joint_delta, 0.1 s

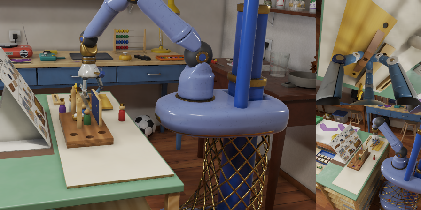R joints 6 42 -37 104 34 46 -59, 444 -258 44, 0 0 -100, 100 -3 0, 11, tips 0 -21 146, 7 7 142, -7 7 142. Torso joints 507. Base. Camera 696 1396 521, -31 -90 -29, -95 31 4

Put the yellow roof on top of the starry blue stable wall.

R483462475490466543525489t500520490i489490491m512490491
